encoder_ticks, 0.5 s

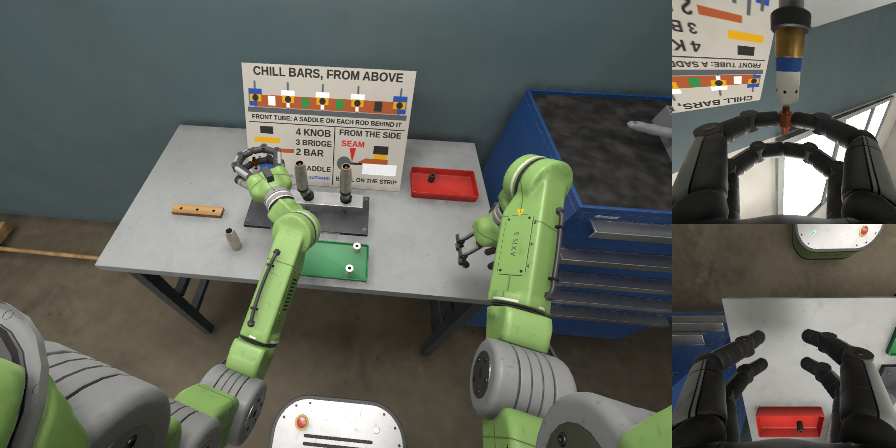R joints 13 -23 89 45 124 142 21, 473 -287 883, 0 0 -100, -1 100 0, 40, tips 18 -28 147, 18 28 147, -18 28 146, -18 -28 146. L joints -14 -2 13 101 92 60 136, 636 249 1003, 83 55 -1, -55 83 0, 8, tips 18 13 130, 18 -11 130, -18 -6 129, -18 6 129. Torso joints 669. Base. Head 5 55. Camera 105 6 1505, 57 5 -82, 9 -100 0
2195,1784,3058,2558,3464,3665,2286,40,18,-28,147,18,28,147,-18,28,146,-18,-28,146,1887,2021,2193,3196,3100,2732,3594,8,18,13,130,18,-11,130,-18,-6,129,-18,6,129,669,0,0,2048,2104,2673

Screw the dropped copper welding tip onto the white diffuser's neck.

2195,1784,3058,2558,3464,3665,2286,40,18,-28,147,18,28,147,-18,28,146,-18,-28,146,1886,2019,2188,3194,3093,2728,3606,0,18,6,126,18,-1,124,-18,2,124,-18,-2,124,669,0,0,2048,2105,2673
